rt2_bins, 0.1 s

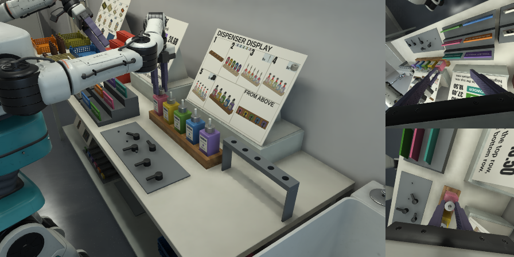R 597 -75 955, 0 0 -100, 99 -11 0, 31. L 540 174 1090, 21 -60 -77, 41 77 -48, 128. Base. Camera -178 -895 1445, 66 55 -51, 64 -77 0

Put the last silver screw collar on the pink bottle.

0 128 128 128 128 129 94 213 128 128 128 128 128 128 0 128 128 128
